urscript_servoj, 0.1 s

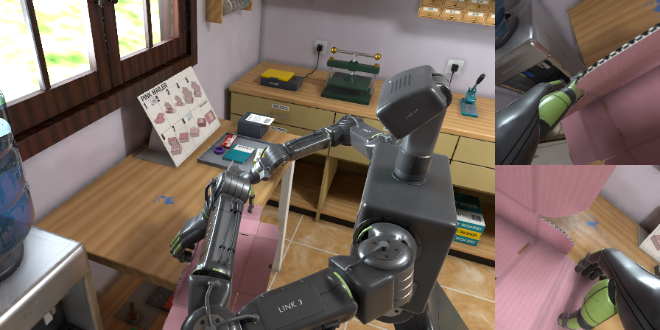R joints 60 64 -76 117 46 -53 57, 478 -219 838, 1 14 -99, 99 14 3, 71, tips 16 4 125, 21 89 126, 4 90 126, -12 90 122, -27 91 109. L joints 79 46 -66 125 68 -102 83, 417 148 974, -20 -11 -97, -96 -18 22, 0, tips 64 -96 79, 23 -81 105, 5 -84 111, -13 -79 106, -31 -69 91. Torso joints 377. Base. Camera 114 782 1644, 27 -81 -52, -94 -35 5
servoj([1.0531, 1.1089, -1.3231, 2.0359, 0.8103, -0.9305, 0.9924]) # right
rq_move(68) # right
set_thumb([0.016, 0.004, 0.125]) # right
set_index([0.021, 0.089, 0.126]) # right
set_middle([0.004, 0.090, 0.126]) # right
set_ring([-0.012, 0.090, 0.122]) # right
set_little([-0.027, 0.091, 0.109]) # right
servoj([1.3740, 0.8018, -1.1495, 2.1753, 1.1807, -1.7738, 1.4565]) # left
rq_move(255) # left
set_thumb([0.064, -0.096, 0.079]) # left
set_index([0.023, -0.081, 0.105]) # left
set_middle([0.005, -0.084, 0.111]) # left
set_ring([-0.013, -0.079, 0.106]) # left
set_little([-0.031, -0.069, 0.091]) # left
set_torso([0.377])
set_base([0.000, 0.000, 0.0000])

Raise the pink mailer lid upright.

servoj([1.0546, 1.1075, -1.3261, 2.0301, 0.8241, -0.9347, 0.9848]) # right
rq_move(66) # right
set_thumb([0.015, 0.004, 0.125]) # right
set_middle([0.004, 0.091, 0.125]) # right
set_little([-0.027, 0.092, 0.108]) # right
servoj([1.3950, 0.7729, -1.1693, 2.1198, 1.0865, -1.7581, 1.5157]) # left
rq_move(254) # left
set_middle([0.004, -0.083, 0.112]) # left
set_torso([0.375])
set_base([0.000, 0.000, -0.0001])
